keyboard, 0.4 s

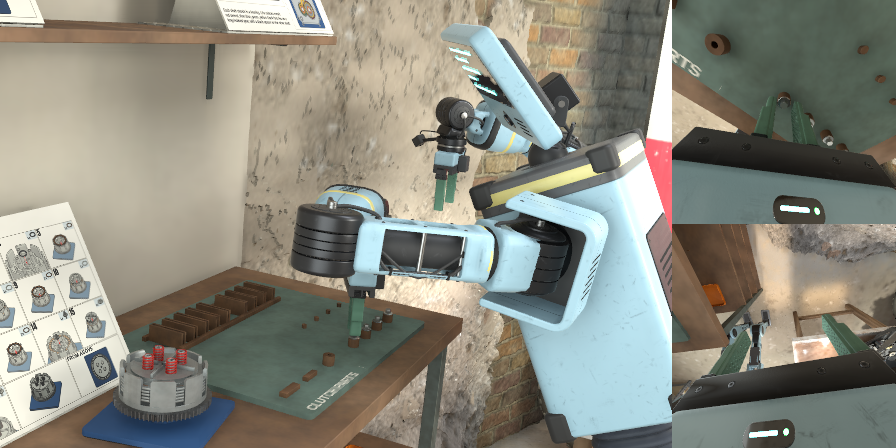R 292 411 2008, 0 100 0, 35 0 94, 100. L 82 552 1504, 0 100 0, -8 0 100, 22. Base. Camera 602, 2 24 97, 100 -9 0

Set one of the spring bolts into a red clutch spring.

L> f6
